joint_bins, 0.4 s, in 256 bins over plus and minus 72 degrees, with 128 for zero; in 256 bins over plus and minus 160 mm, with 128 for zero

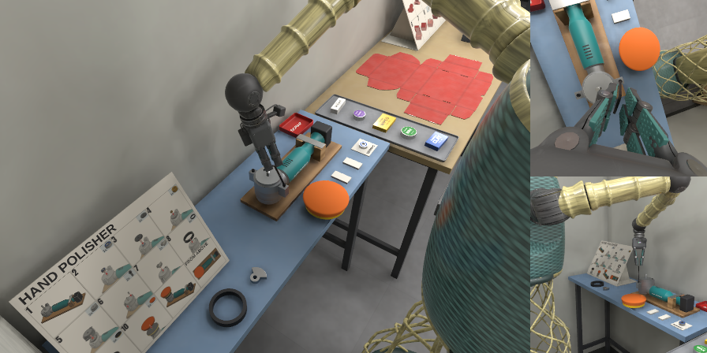R joints 107 30 58 110 102 76 -164, 639 -96 209, -15 -19 -97, -82 57 2, 16. Torso joints 803. Base. Camera 162 527 929, 44 -55 -71, -80 -59 -4

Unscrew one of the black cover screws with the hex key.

125 122 127 121 132 133 127 36 128 128 128 128
